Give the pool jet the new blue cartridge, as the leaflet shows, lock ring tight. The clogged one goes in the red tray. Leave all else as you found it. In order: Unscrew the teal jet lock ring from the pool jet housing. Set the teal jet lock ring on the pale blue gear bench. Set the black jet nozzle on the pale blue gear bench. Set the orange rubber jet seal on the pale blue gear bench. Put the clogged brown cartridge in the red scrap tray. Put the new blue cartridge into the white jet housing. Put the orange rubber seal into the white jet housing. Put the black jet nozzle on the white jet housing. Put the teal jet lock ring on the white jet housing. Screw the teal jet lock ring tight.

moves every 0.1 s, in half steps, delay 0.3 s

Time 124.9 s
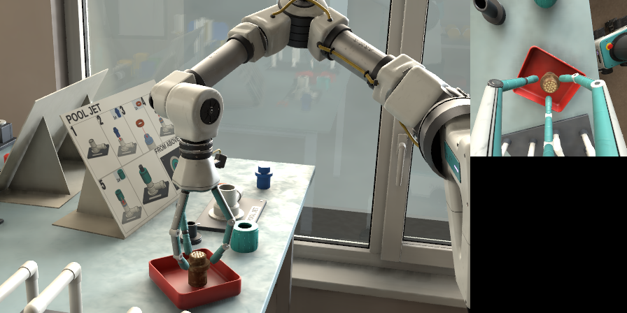C518 R484643535499600498546499411052t500468699i528516700m472516699e536539601

R503470497
hold
hold
hold
hold
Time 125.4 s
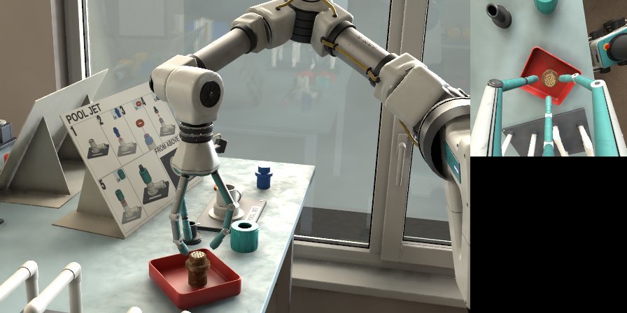C518 R484635535499600498546499411052t500468699i528516700m472516699e539536602

R502486498
R502472500500502500500
R503452503500504500500
R506440511500506500500
R512446537502506500500e538496531
R522460568500508500500
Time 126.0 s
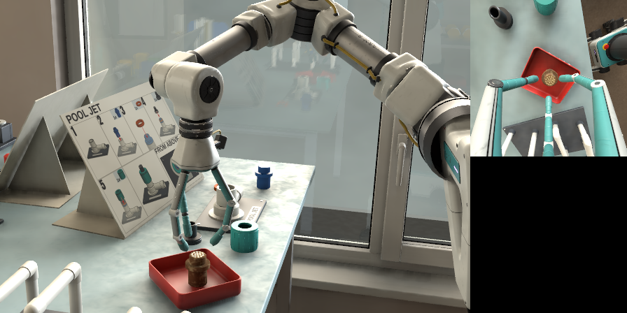C518 R484633536499600498546499411052t500468699i528516700m472516699e539536602

R530476599500508498500
R536486618500510498500
R538492627500510498500e590538577
R540498627502512500500e592550575
R540500627502512500500
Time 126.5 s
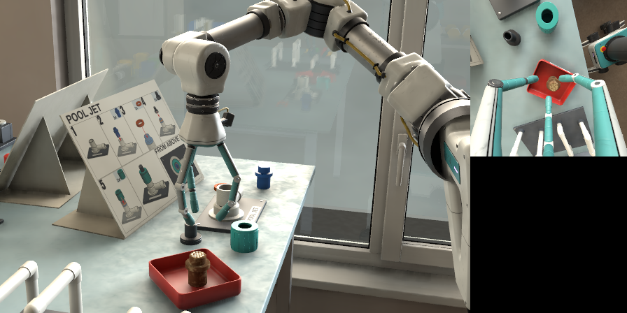C518 R487625549499600498541499409052t500468699i528516700m472516699e551535612

R540500629502510500500
R538500629502510498500
R538500627502510498500
R538502625502512498500
R540504625502512498500e582568538
